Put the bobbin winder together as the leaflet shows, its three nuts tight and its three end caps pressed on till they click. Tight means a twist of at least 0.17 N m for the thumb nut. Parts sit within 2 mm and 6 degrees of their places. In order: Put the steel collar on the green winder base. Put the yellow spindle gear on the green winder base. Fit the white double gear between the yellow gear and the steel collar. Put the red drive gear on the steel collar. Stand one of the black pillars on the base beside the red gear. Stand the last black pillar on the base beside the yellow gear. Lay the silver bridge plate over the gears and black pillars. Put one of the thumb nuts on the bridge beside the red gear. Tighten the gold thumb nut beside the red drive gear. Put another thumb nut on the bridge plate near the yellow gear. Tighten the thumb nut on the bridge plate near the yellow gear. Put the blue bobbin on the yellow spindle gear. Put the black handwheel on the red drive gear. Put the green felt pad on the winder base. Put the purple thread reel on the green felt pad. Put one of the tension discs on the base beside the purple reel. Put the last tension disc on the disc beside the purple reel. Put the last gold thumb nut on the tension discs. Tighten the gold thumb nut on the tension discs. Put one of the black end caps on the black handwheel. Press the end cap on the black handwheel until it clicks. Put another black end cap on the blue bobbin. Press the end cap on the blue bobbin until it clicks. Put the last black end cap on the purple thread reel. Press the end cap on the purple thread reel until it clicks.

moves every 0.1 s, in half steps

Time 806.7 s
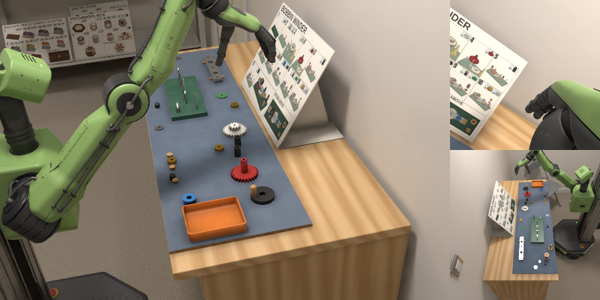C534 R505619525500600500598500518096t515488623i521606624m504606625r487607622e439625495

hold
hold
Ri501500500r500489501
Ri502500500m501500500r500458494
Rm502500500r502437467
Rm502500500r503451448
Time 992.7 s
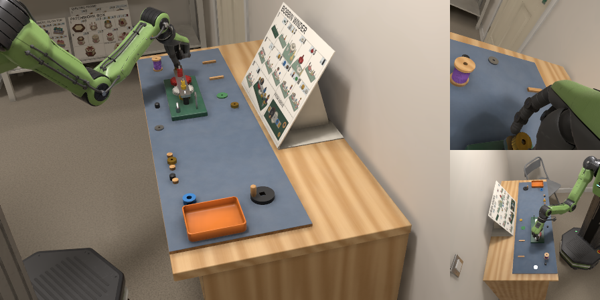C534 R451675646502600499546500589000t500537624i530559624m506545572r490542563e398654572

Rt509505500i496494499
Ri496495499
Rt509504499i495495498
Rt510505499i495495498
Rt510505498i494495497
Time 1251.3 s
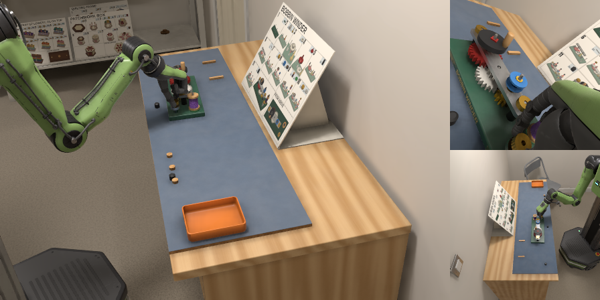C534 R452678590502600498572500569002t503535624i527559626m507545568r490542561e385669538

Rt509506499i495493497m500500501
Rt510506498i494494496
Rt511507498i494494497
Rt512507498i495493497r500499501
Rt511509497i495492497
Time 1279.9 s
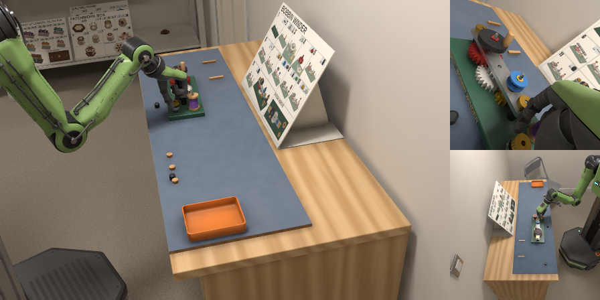C534 R452679590502600498572500569010t502529625i529564626m507545569r490541562e385669538

Rt501509499i499492499
Rt507510499i495490498
Rt508509499i495491498
Rt508506500i495493498
Rt508506499
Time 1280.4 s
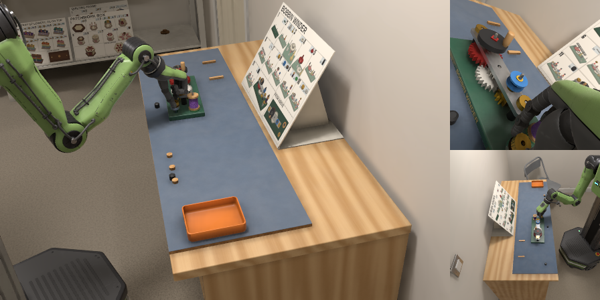C534 R452678590502600498572500569002t503535624i528558626m507545569r490541562e385669538

Rt509506498i495494497
Rt510506498i494494497
Rt511506498i494494497
Rt511507498i494493497
Rt511509497i495492497
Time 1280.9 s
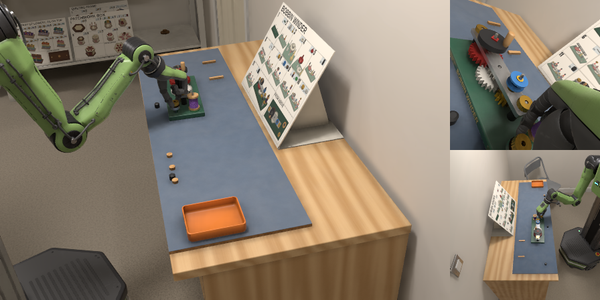C534 R452679590502600498572500569008t509531624i520563626m507545569r490541562e385669538

Ri496491497
Rt508510497
Rt503498500i499502500
Rt502496500i500505500
Rt499496500i502504500
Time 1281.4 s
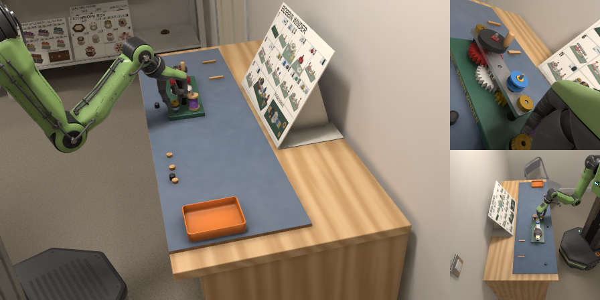C534 R452679590502600498572500569012t516528624i515566625m507545569r490541562e385669538

Rt493498500i506502500
Rt488502500i511497500
Rt486506500i513494500
Rt491508500i509493500
Rt498508499i502493499
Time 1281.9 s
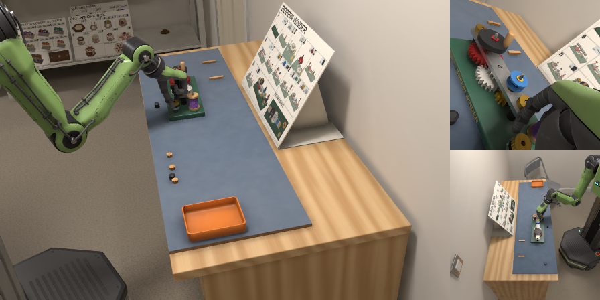C534 R452678590502600498572500569008t501531624i530562626m507545569r490541562e385669538

Rt505510499i496491498
Rt508510498i494490497
Rt508506499i495493498
Rt508506499
Rt509506499i496494498
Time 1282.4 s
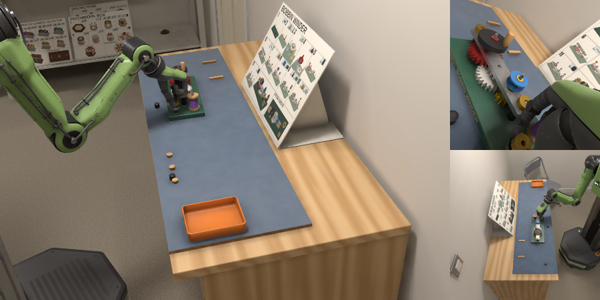C534 R452679590502600498572500569002t504535624i527559625m507545569r490541562e385669538

Rt510506499i495494498
Rt511506498i494494497
Rt511507498i493493497
Rt511508498i494492497
Rt510509497i496491497
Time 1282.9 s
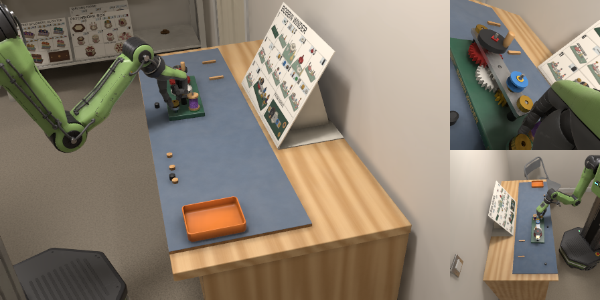C534 R452678590502600498572500569009t511530625i518563626m507545569r490541562e385669538

Ri498491497
Rt504499499i498501499
Rt502496500i499504500
Ri500504500
Rt496498500i504503500
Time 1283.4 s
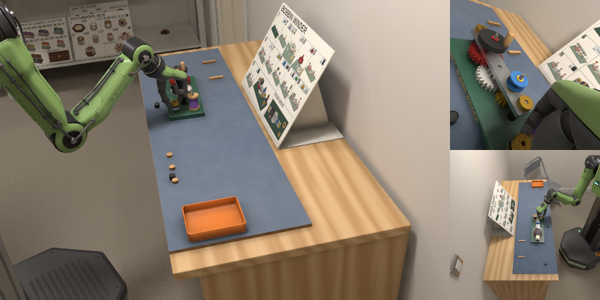C534 R452679590502600498572500569015t516526624i516567625m507545569r490541562e385669538

Rt490501500i510499500
Rt486505500i513495500
Rt488506500i511493500
Rt495507499i504493499
Rt503509499i498492498
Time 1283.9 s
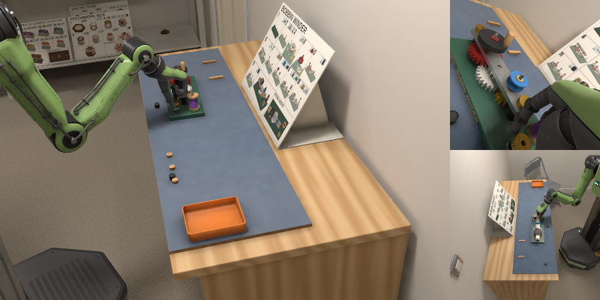C534 R452678590502600498572500569004t501533624i530560625m507545569r490541562e385669538

Rt507511499i494490498
Rt509507500
Ri496493498
Rt508506499i495494497
Rt509506498i495494497
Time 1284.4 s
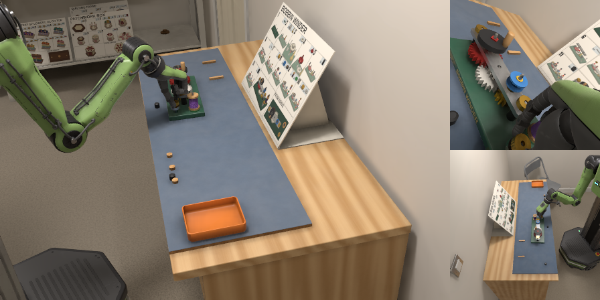C534 R452678590502600498572500569003t504534624i526559625m507545569r490541562e385669538

Rt510506498i494494497
Rt511507497i495493497
Rt511508497i495493497
Rt510509497i495492497
Rt509510497
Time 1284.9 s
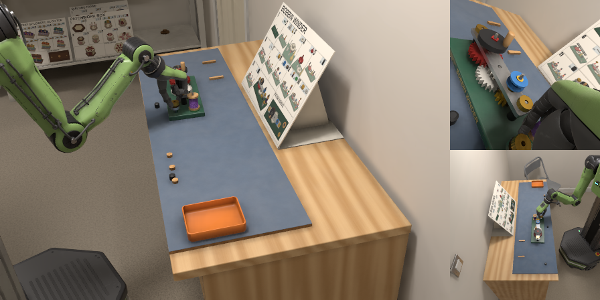C534 R452679590502600498572500569009t512530624i518563625m507545569r490541562e385669538

Rt505500500i497500500
Rt503497500i499503500
Rt501496500i499504500
Rt498497500i502503500
Rt492499500i507501500
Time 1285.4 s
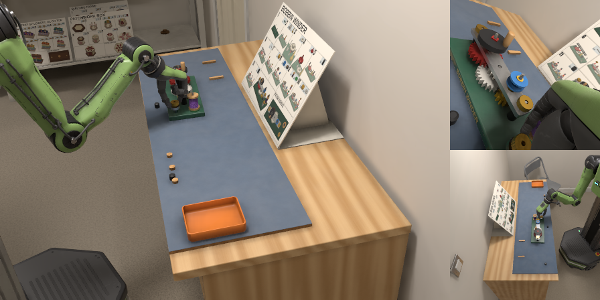C534 R452679590502600498572500569015t514526624i517568625m507545569r490541562e385669538

Rt487503500i512497500
Rt486506500i512494500
Rt492508500i507493500
Rt500509500i500492499
Rt507510499i496490498
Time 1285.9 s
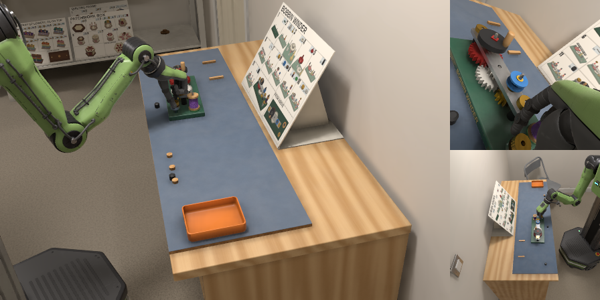C534 R452679590502600498572500569002t501535624i529559625m507545569r490541562e385669538

Rt508510498i494490497
Rt509506499i496493498
Ri496494498
Rt509505499i495494497
Rt510506498i494494497
